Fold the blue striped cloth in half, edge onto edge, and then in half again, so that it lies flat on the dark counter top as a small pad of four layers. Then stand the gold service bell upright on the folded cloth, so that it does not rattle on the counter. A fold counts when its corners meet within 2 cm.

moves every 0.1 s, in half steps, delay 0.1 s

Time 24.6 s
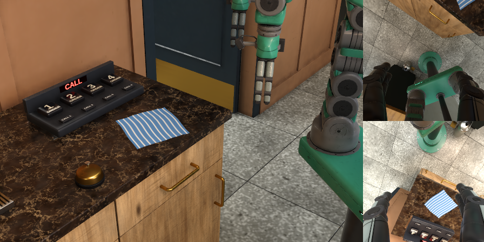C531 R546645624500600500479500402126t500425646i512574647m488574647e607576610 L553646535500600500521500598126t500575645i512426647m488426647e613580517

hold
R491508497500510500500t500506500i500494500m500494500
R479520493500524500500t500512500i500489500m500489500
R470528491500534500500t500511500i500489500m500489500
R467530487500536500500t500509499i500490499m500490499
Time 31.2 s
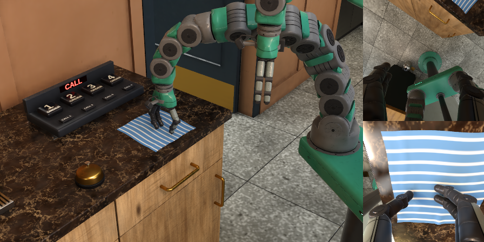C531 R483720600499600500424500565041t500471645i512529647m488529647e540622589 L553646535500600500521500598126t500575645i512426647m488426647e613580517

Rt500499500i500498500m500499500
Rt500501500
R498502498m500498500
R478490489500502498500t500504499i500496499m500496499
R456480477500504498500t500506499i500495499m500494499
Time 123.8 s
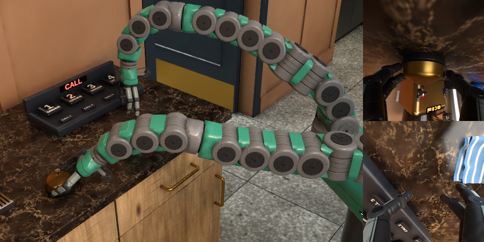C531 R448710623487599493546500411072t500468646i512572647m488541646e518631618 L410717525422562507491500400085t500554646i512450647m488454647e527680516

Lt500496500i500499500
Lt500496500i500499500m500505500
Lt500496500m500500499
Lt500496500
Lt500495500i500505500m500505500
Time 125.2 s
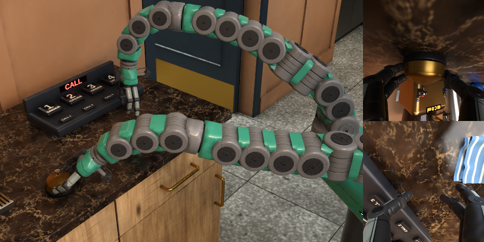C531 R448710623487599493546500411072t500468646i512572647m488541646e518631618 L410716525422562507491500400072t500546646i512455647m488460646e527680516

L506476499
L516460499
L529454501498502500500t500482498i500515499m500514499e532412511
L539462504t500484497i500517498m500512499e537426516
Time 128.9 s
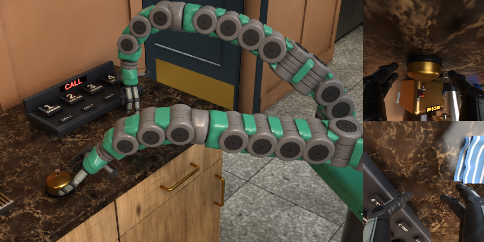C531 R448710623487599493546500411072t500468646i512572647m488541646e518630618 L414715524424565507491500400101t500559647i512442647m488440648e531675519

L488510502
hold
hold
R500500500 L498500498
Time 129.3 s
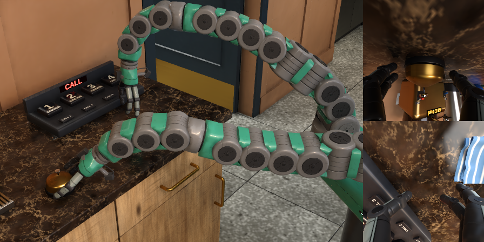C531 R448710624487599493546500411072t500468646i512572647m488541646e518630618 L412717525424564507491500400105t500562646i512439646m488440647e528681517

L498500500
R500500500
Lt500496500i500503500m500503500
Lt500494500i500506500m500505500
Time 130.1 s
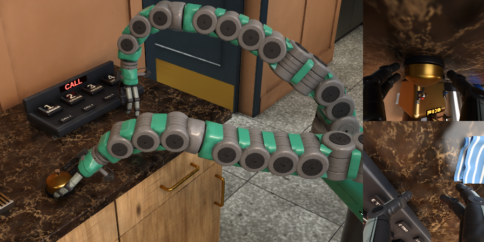C531 R448710623487599493546500411072t500468646i512572647m488541646e518630618 L411717524424564507491500400094t500556646i512446646m488445647e527682516

Lt500498500i500506500m500505500
Lt500496500i500506500m500505500
Lt500496500i500506500m500505500
Lt500496500i500501500m500505500
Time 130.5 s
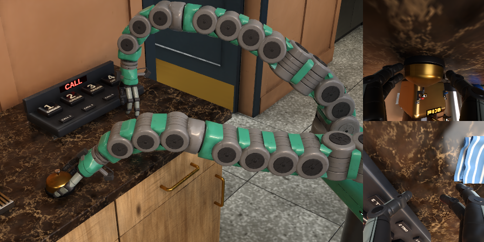C531 R448710623487599493546500411072t500468646i512572647m488541646e518630618 L411717525424564507491500400085t500554646i512452646m488451646e527682516

Lt500496500m500505500
Lt500496500m500505500
Lt500496500m500505500
Lt500501500m500505500
Lt500495500i500505500m500504500
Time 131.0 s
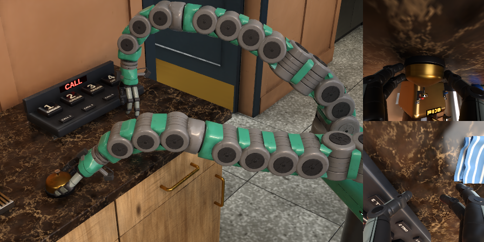C531 R448710623487599493546500411072t500468646i512572647m488541646e518630618 L411717525424564507491500400078t500550646i512453646m488457647e527682516

Lt500485499i500512500m500510499
Lt500475497i500519499m500517498
Lt500474496i500520498m500519497
Lt500473496i500521498m500521497
Lt500473496
Li500522498
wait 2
L500498500
L500492500
L500488500e501484496
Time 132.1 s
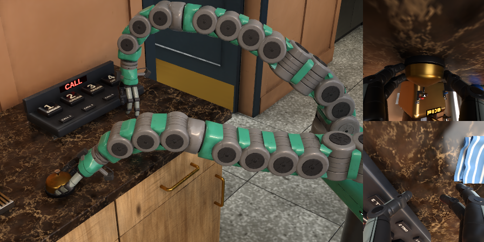C531 R448710623487599493546500411072t500468646i512572647m488541646e518631618 L411717524424564507491500400073t500547645i512455646m488459646e527681516

L502488500e504472497
L504486499e508462497
L508486499e509456494
Lt500474495i500522496m500520496
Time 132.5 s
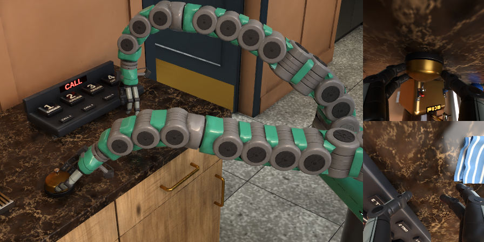C531 R448710623487599493546500411072t500468646i512572647m488541646e518631618 L412714524423564507491500400055t500537645i512463646m488467646e528676516

L502500500t500484497i500516497m500515498
L500498500t500496500i500507499m500507500
Lt500504503i500499502m500499502
Lt500501502i500502501m500502501
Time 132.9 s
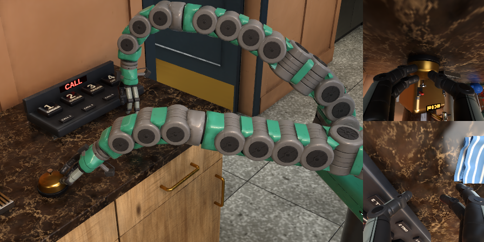C531 R448710623487599493546500411072t500468646i512572647m488541646e518631618 L412713524424564507491500400017t500517641i512481643m488484643e529672515

Lt500498501i500504501m500504501
hold
Lt500502501i500500501m500499501
Lt500499500i500502500m500501500
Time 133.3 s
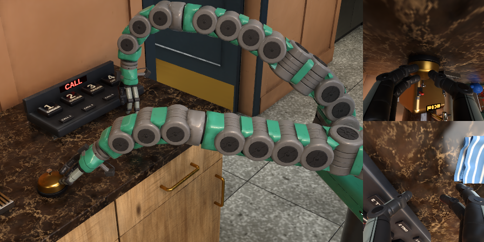C531 R448710623487599493546500411072t500468646i512572647m488541646e518630618 L413713524424564507491500400017t500518644i512483645m488486645e529672515

Lt500498500i500503500m500502500
L500498500t500496500i500504500m500504500
Lt500496499i500504499m500504499
Lt500501501i500499501m500498501
Lt500520504i500479504m500477505
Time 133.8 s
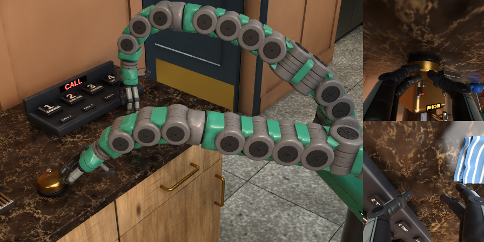C531 R448710623487599493546500411072t500468646i512572647m488541646e518630618 L413713524424564507491500400010t500515643i512486645m488490645e529672515

Lt500536505i500458503m500461505
Lt500546500i500462501m500458501
Lt500532498i500469497m500467497
Lm500480496
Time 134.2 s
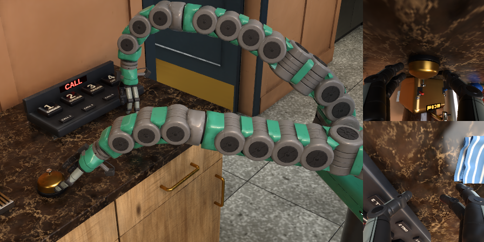C531 R448710623487599493546500411072t500468646i512572647m488541646e518630618 L412713524424564507491500400089t500555648i512448649m488450650e529672515

hold
Lm500496499
Li500499500
hold
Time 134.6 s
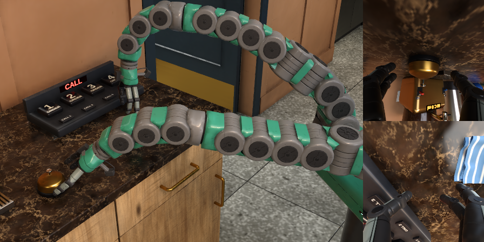C531 R448710623487599493546500411072t500468646i512572647m488541646e518631618 L413713524424564507491500400111t500565646i512436646m488436647e529672515

hold
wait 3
R497488484499502504500t500482500i500480501m500508500 L514488498e515464506
R493476469497502507500t500476500i500486500m500514500 L530474497e530430511
R492470461497502509500t500474499i500493499m500518500 L540466496e538424510
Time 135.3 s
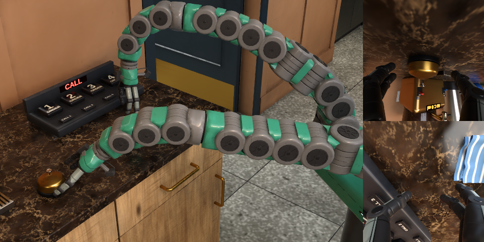C531 R447710622485599493546501411074t500464646i512567647m488543646e519630618 L413713524423564507490500400112t500565646i512436647m488436647e530669516

R492472461495502509500t500479499i500508499m500518500 L540470496e536442508
R491470455495502509500 L546468495e539446506
R487466445494504511500 L555464489e547434492
R483464436494504513500 L563462486499498496500e552428483
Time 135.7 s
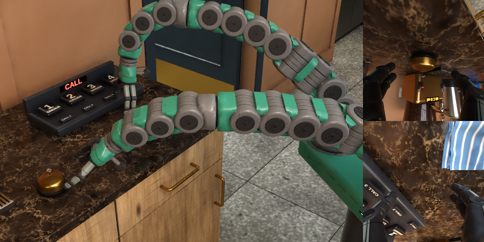C531 R445703613479597491544501410112t500435645i512564647m488564647e522625614 L422705523423563508490500400112t500565646i512436647m488436647e539654517

R481468422494504515500 L576466480498500490500e554426471
R479474408494504515500 L586470470499500482500e554420459
R473482399492504515500 L591472459498500478500e552418449
R473492397492504515500 L593476450496498478500e552426447
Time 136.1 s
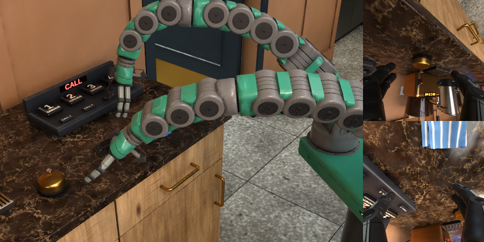C531 R441696597469594488541502409116t500433645i512566647m488565647e525621605 L439698519427567507490500400112t500565646i512436647m488436647e552637510

R471498399492504515500 L594480452498500478500
R471498397492504515500 L593484450498500478500
R471500397494504515500 L593482450498500478500
R473500395494504515500 L595482450498500476500
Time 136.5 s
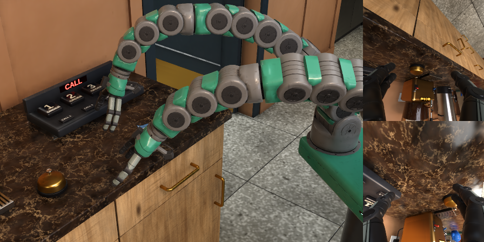C531 R434694575459590484538501408116t500433645i512566647m488566647e525621593 L459694510436576506490500400112t500565646i512436647m488436647e564622499

R473502397492504515500 L593480450498500476500
R471500397493504517500 L594482452498500478500
R469504398493504517500 L594484452498498478500
R467506398493504517500 L593480450498498478500
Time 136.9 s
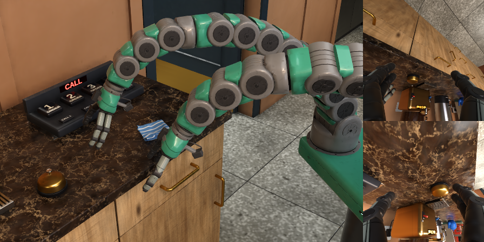C531 R428694552449584482535501406116t500433645i512566647m488566647e524625579 L480691500447585505490500401112t500565646i512436647m488436647e577612489

R461520409494504515500 L593480450498500476500
R454536427496504511500 L589484451498500476500
R455542447495502509500 L561488466
R462538466 L525494482499498492500
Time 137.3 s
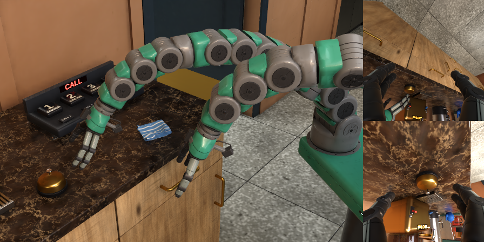C531 R419698533442579480532501405116t500433645i512566647m488566647e520634566 L500687491459591504490500400112t500565646i512436647m488436647e589605481

R475524486
R491510495
L500500498500500498500
hold
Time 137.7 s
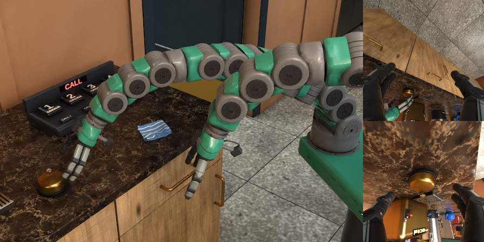C531 R414703528440577480532500405116t500433645i512566647m488566647e515641563 L503686489462592503491500400112t500565646i512436647m488436647e590604480

Rt500503500i500499500m500499500
R486512498t500506500i500495500m500495500
R468524493
R458532491500500502500i500496500m500496500
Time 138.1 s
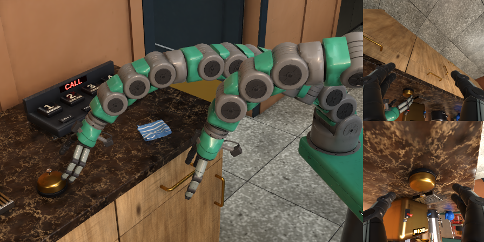C531 R413704528439577479532500405111t500436645i512564647m488564647e515643562 L503686489463593503491500400112t500565646i512436647m488436647e590604480

R460530490t500504502i500497501m500497501
R466530493t500498500i500499500m500499500
R475530494498502502500t500500501i500499500m500498500
R483532495t500507501i500493501m500493501
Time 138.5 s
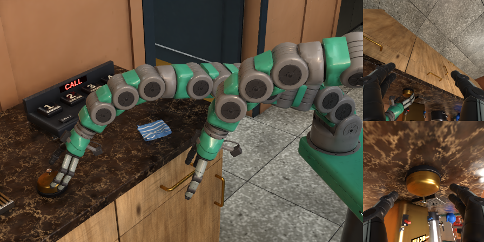C531 R405710526439577480532500405103t500439646i512560647m488560647e507657560 L503686489462593503491500400112t500565646i512436647m488436647e590604480

R487524496t500501500i500500499m500500499
R492514499t500499499i500502499m500503499
Rm500504499
hold
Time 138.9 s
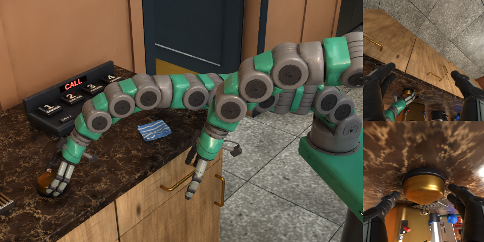C531 R402716525439576480531500405100t500441646i512558647m488558647e505664559 L503686489463593503491500400112t500565646i512436647m488436647e590604480

hold
Rt500503500i500498500m500498500
Rt500509500i500492500m500492500
Rt500513500i500487500m500488500
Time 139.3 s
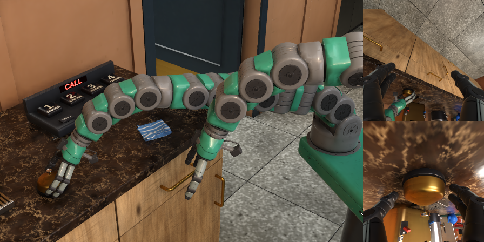C531 R402716525439576480531500405101t500441646i512559646m488558646e505664560 L503686489463593503491500400112t500565646i512436647m488436647e590604480

Ri500487500m500487500
Ri500487500m500488500
Rt500503500i500500501m500495500
Rt500492500m500495500
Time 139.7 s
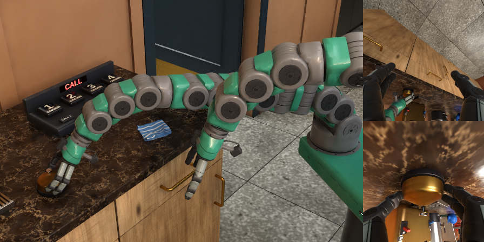C531 R402716525439576480531500405076t500452646i512547646m488544646e505664559 L503686489463593503491500400112t500565646i512436647m488436647e590604480

R500502500t500497500i500497500m500499500
Rt500502500i500492499m500496500
Rt500508500i500490499m500494500
Rt500502500i500495500m500498500
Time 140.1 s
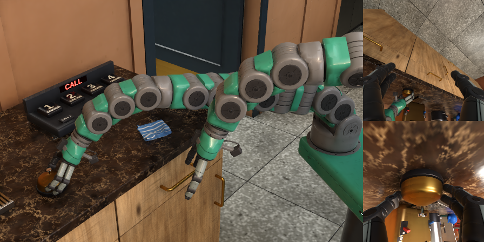C531 R402716525439576480531500405077t500450646i512545646m488541646e505664559 L503686489463593503491500400112t500565646i512436647m488436647e590604480

R500500500t500506500i500491500m500494500
Rt500507500m500494500
Rt500509500i500490500m500493500
Rt500510500i500490500m500493500
Rt500511500m500493499
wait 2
R509500505502500498500
R522500513503500493500
R535498519504500487500
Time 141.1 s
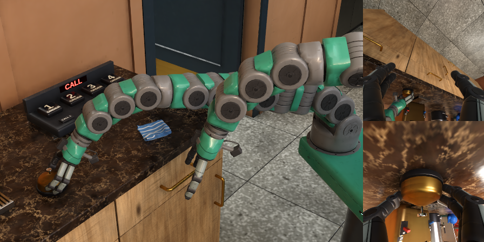C531 R402716526439577480531500405074t500450646i512544647m488539647e505663560 L503686489463593503491500400112t500565646i512436647m488436647e590604480

R544498521505500483500
R548500521507500483500
R548498523507500483500
R546498523505502483500
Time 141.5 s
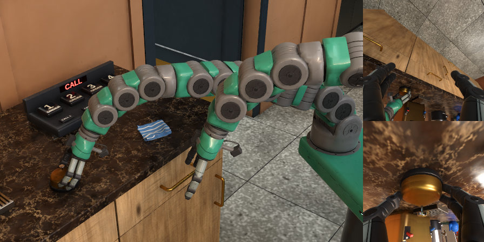C531 R411716530447583483531500405073t500450646i512543647m488539646e508653562 L503686489463593503491500400112t500565646i512436647m488436647e590604480

R546500523505502481500
R546500523507500481500
R546500523507500481500
R546500523505502483500
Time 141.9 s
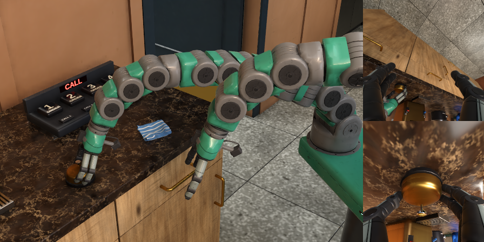C531 R422716535458590486531500405073t500451646i512543647m488539646e512646564 L503686489463593503491500400112t500565646i512436647m488436647e590604480

R546500523505502483500
R540500520505500483500
R531500515506500485500
R520502509
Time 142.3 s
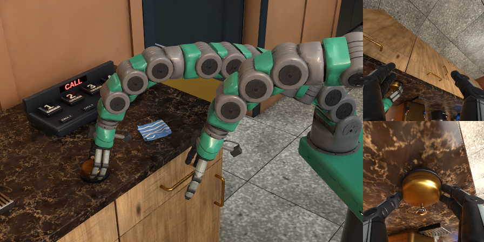C531 R432716540468594490530500405073t500451646i512542647m488539646e514641566 L503686489463593503491500400112t500565646i512436647m488436647e590604480

hold
hold
hold
Rt500514499i500489499m500490499
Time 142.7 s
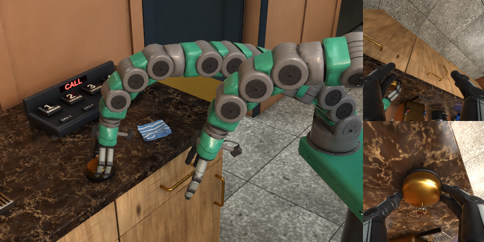C531 R435716541472596491529500404073t500451646i512542647m488539646e514640566 L503686489463593503491500400112t500565646i512436647m488436647e590604480

Rt500519498i500486498m500487498
R500498502i500485498
R503492504m500486498
R508484511
R516482522500504500500
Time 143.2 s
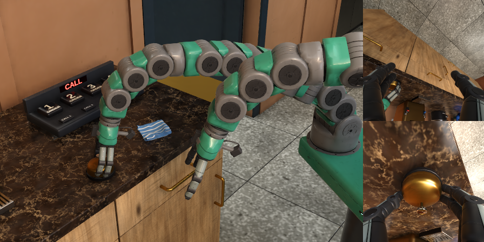C531 R435715542472596491530500404072t500452645i512542647m488538646e514640566 L503686489463593503491500400112t500565646i512436647m488436647e590604480

R524482533500506500500
R533486543500506500500
R539492550502506498500
R537492553502508498500
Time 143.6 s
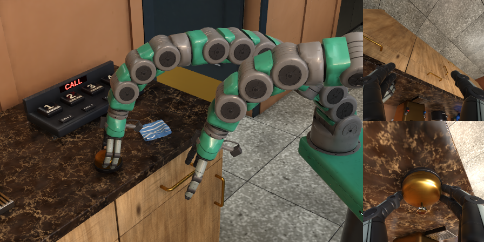C531 R441712549471595492526500403072t500452645i512542647m488538646e520632570 L503686489463593504491500400112t500565646i512436647m488436647e590604480

R537494553500508498500
R539496552500508498500
R539490550500508500500
R539496552502508498500
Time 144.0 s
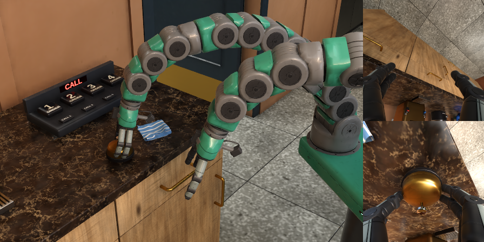C531 R449711561471595494520500402072t500452645i512542647m488538646e527624578 L503686489463593504491500400112t500565646i512436647m488436647e590604480

R532494545
R518496523
hold
R500500500500502500500
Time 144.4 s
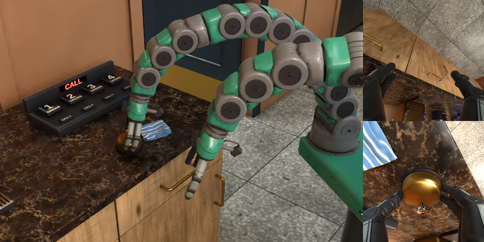C531 R455711568471596495517500402072t500452645i512542647m488538646e532619583 L503686489463593503491500400112t500565646i512436647m488436647e590604480

R500500500500502500500
hold
R508496509
R523484531500504500500
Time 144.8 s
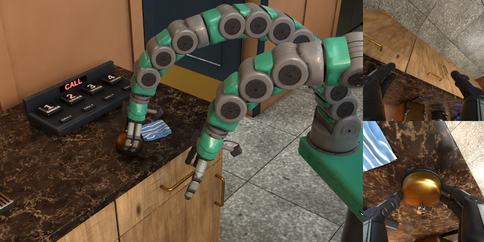C531 R455711568471596495516500401072t500452645i512542647m488538646e532619583 L503686489463593503491500400112t500565646i512436647m488436647e590604480

R537478551500508500500
R543484562500510500500
R543494564500510498500
R543500566500510498500
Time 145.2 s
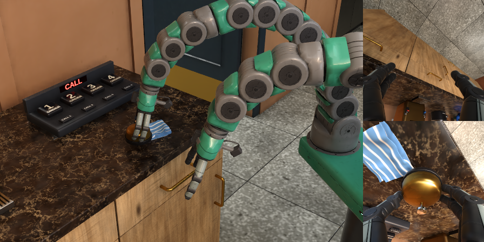C531 R463708579470595497511500401072t500452645i512542647m488538646e539614589 L503686489463593504491500400112t500565646i512436647m488436647e590604480

R541496562500508500500
R538500557502508498500
R528506546502506498500
R518510534
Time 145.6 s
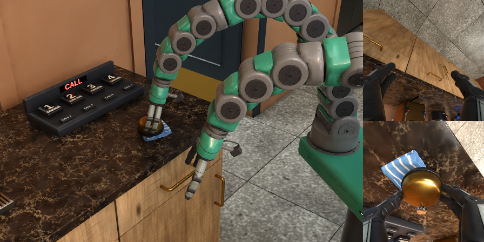C531 R471709592471596499505500400072t500452645i512542647m488538646e546610598 L503686489463593504491500400112t500565646i512436647m488436647e590604480

R510514523500502500500
R505512515
R500508510
R497508507
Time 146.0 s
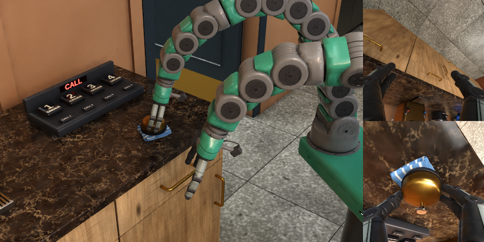C531 R473711596470596499503500400072t500452645i512542647m488538646e547611602 L503686489463593503491500400112t500565646i512436647m488436647e590604480

R495508507
R497506507
R497506507
R497506505
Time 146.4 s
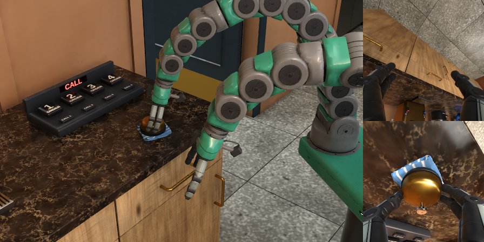C531 R472713598471596499503500400072t500452645i512542647m488538646e546612603 L503686489463593503491500400112t500565646i512436647m488436647e590604480

R499504504
R500502502
hold
hold
R500502500t500516499i500487498m500488499
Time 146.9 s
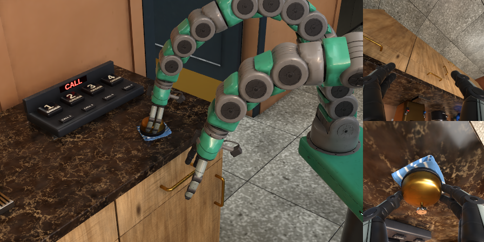C531 R472714599471596499503500400072t500452645i512542647m488538646e545613604 L503686489463593503491500400112t500565646i512436647m488436647e590604480

Rt500507500i500494500m500495500
R500500500t500499500i500501500m500501500
Rt500499500i500501500m500501500
Rt500499500i500502500m500502500
